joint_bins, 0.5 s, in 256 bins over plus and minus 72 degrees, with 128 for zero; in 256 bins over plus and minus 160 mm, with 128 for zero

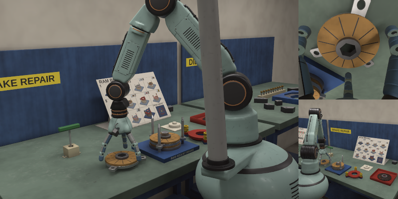R joints -25 28 123 -6 24 24, 355 172 46, 0 -1 -100, 99 12 -1, 142, tips 0 -82 146, 71 41 147, -71 41 147. Torso joints 306. Base. Camera -452 895 491, 66 -72 -21, -74 -67 -3

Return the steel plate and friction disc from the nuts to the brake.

128 134 128 126 123 129 255 128 128 128 128 128 128 128 128 128 128 128 128 128
